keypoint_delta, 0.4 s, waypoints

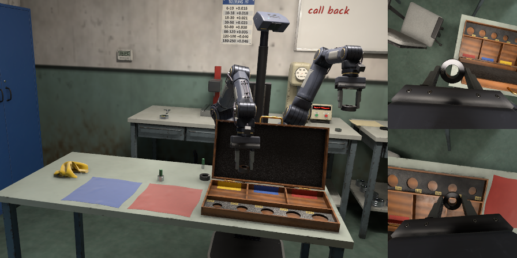R 214 447 1201, 0 97 -26, -100 -1 -2, 43. L 669 214 1357, -3 97 -26, -100 0 10, 60. Base. Camera 636, 1 24 97, 100 -3 0

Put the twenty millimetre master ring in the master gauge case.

R500600478491500500511501500 L500499500510500499490500501 B500500500
